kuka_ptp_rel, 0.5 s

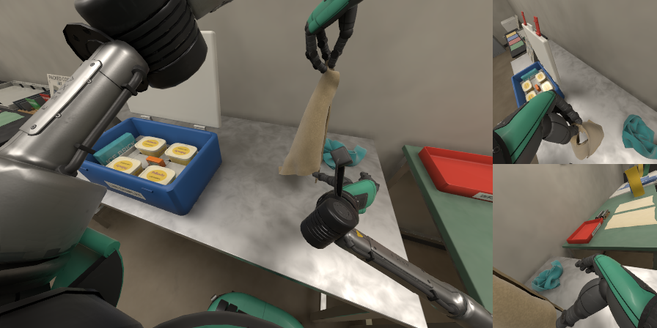R joints 42 31 -67 131 -23 -114 149, 463 -95 1001, 84 23 -50, 26 -97 0, 96, tips 15 -12 123, 21 106 124, 4 106 125, -13 107 122, -28 104 102. L joints 118 3 -82 60 72 -115 130, 572 4 1235, 26 -24 -94, -26 -95 17, 0, tips 6 -39 123, 20 -49 125, 2 -55 127, -13 -49 122, -27 -49 110. Torso joints 276. Base. Head 20 40. Camera 120 29 1333, 66 26 -71, 34 -94 -3

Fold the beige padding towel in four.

R: PTP_REL {A1 -0.04, A2 0.09, A3 0.02, A4 0.09, A5 0.00, A6 0.02, A7 0.04}
L: PTP_REL {A1 -0.02, A2 -0.12, A3 0.07, A4 -0.15, A5 -0.03, A6 0.00, A7 0.02}
